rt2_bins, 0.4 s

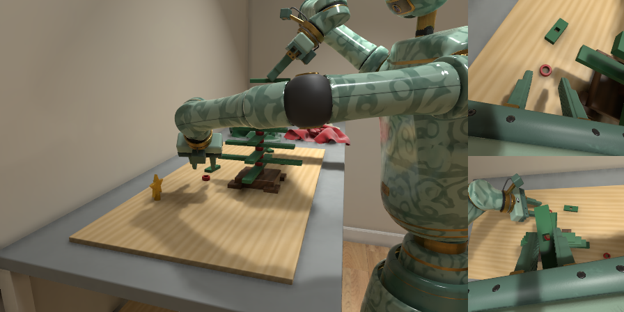R 468 -27 310, 68 1 -74, 2 -100 1, 23. L 650 8 70, 5 -67 -74, -100 -7 -1, 40. Base. Camera 467 888 341, 11 -96 -26, -99 -11 0

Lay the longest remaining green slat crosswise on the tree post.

0 134 152 120 128 128 89 255 128 128 128 128 128 128 161 128 128 128
